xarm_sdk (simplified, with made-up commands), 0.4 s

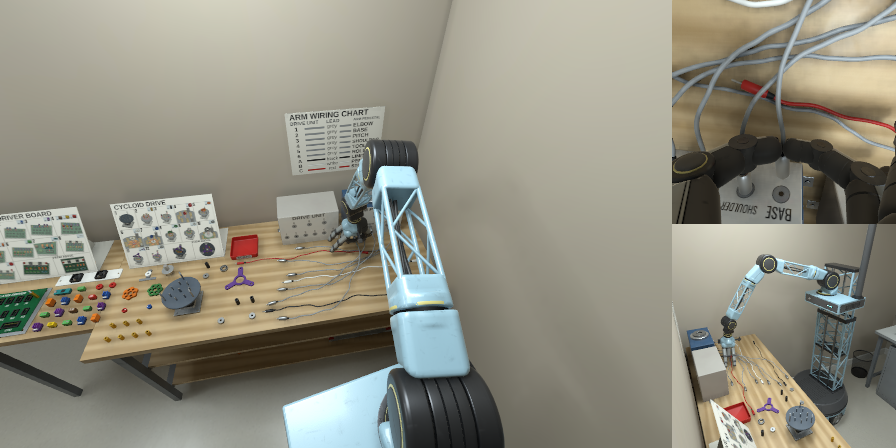R 841 -192 48, 12 -12 -99, 16 98 -10, 0, tips 0 -14 158, 30 117 163, 0 9 160, -30 117 163. Base. Camera 17 178 1075, 67 -22 -71, -31 -95 0
arm.set_servo_cartesian([841.0, -192.1, 47.9, -174.2, 7.8, 171.6])
arm.set_gripper_position(1)
arm.move_thumb(0.0, -14.4, 158.0)
arm.move_index(30.3, 117.3, 163.1)
arm.move_middle(0.0, 9.1, 160.3)
arm.move_ring(-30.3, 117.4, 162.5)
base.move(0.0, 0.0, 0.0)

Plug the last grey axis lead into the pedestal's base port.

arm.set_servo_cartesian([852.0, -194.7, 48.7, -174.2, 8.3, 171.6])
arm.set_gripper_position(0)
arm.move_thumb(0.0, -11.4, 156.2)
arm.move_index(30.3, 117.3, 163.2)
arm.move_middle(0.0, 4.7, 157.7)
arm.move_ring(-30.3, 117.1, 162.8)
base.move(0.2, 0.0, 0.0)
